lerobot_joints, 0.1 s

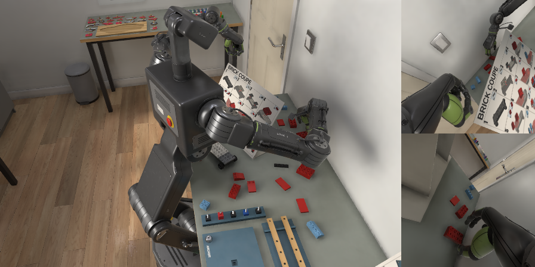R joints 64 37 -75 81 77 -47 -34, 577 -122 88, 21 -8 -97, 37 93 0, 48, tips 15 15 124, 23 78 126, 6 78 125, -10 40 66, -21 39 60. L joints 63 66 -37 114 89 -82 2, 446 269 324, 0 0 -100, -77 64 -1, 0, tips 17 -42 106, 20 -51 108, 7 -45 64, -10 -42 57, -21 -42 52. Torso joints 466. Base. Camera -376 -819 1061, 36 65 -68, 85 -52 -5
{"right_j1.pos": 63.7, "right_j2.pos": 36.7, "right_j3.pos": -75.0, "right_j4.pos": 81.4, "right_j5.pos": 77.2, "right_j6.pos": -47.0, "right_j7.pos": -33.5, "right_grip.pos": 50, "right_thumb_x.pos": 15.1, "right_thumb_y.pos": 15.3, "right_thumb_z.pos": 124.4, "right_index_x.pos": 23.5, "right_index_y.pos": 78.2, "right_index_z.pos": 125.6, "right_middle_x.pos": 6.0, "right_middle_y.pos": 78.2, "right_middle_z.pos": 124.9, "right_ring_x.pos": -9.9, "right_ring_y.pos": 40.2, "right_ring_z.pos": 66.1, "right_little_x.pos": -21.2, "right_little_y.pos": 39.3, "right_little_z.pos": 59.6, "left_j1.pos": 62.6, "left_j2.pos": 66.3, "left_j3.pos": -36.7, "left_j4.pos": 113.6, "left_j5.pos": 89.4, "left_j6.pos": -82.3, "left_j7.pos": 2.2, "left_grip.pos": 0, "left_thumb_x.pos": 17.3, "left_thumb_y.pos": -42.0, "left_thumb_z.pos": 106.4, "left_index_x.pos": 19.5, "left_index_y.pos": -50.9, "left_index_z.pos": 107.6, "left_middle_x.pos": 6.8, "left_middle_y.pos": -44.6, "left_middle_z.pos": 64.2, "left_ring_x.pos": -9.7, "left_ring_y.pos": -42.3, "left_ring_z.pos": 57.0, "left_little_x.pos": -21.5, "left_little_y.pos": -41.5, "left_little_z.pos": 51.5, "t1.pos": 466.5, "forward.pos": 0.0, "left.pos": 0.0, "turn_left.pos": 0.0}

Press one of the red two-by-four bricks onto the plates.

{"right_j1.pos": 62.8, "right_j2.pos": 33.6, "right_j3.pos": -74.7, "right_j4.pos": 75.5, "right_j5.pos": 81.1, "right_j6.pos": -46.4, "right_j7.pos": -42.9, "right_grip.pos": 50, "right_thumb_x.pos": 15.3, "right_thumb_y.pos": 14.8, "right_thumb_z.pos": 124.5, "right_index_x.pos": 23.5, "right_index_y.pos": 78.4, "right_index_z.pos": 125.6, "right_middle_x.pos": 6.0, "right_middle_y.pos": 78.4, "right_middle_z.pos": 124.9, "right_ring_x.pos": -9.9, "right_ring_y.pos": 40.4, "right_ring_z.pos": 66.3, "right_little_x.pos": -21.4, "right_little_y.pos": 39.4, "right_little_z.pos": 59.2, "left_j1.pos": 62.5, "left_j2.pos": 66.4, "left_j3.pos": -36.6, "left_j4.pos": 113.7, "left_j5.pos": 89.5, "left_j6.pos": -82.3, "left_j7.pos": 2.2, "left_grip.pos": 0, "left_thumb_x.pos": 21.2, "left_thumb_y.pos": -62.0, "left_thumb_z.pos": 91.4, "left_index_x.pos": 23.4, "left_index_y.pos": -32.0, "left_index_z.pos": 92.6, "left_middle_x.pos": 6.8, "left_middle_y.pos": -44.6, "left_middle_z.pos": 64.3, "left_ring_x.pos": -9.8, "left_ring_y.pos": -42.3, "left_ring_z.pos": 57.0, "left_little_x.pos": -21.9, "left_little_y.pos": -41.5, "left_little_z.pos": 51.9, "t1.pos": 466.5, "forward.pos": -0.1, "left.pos": 0.1, "turn_left.pos": 0.0}
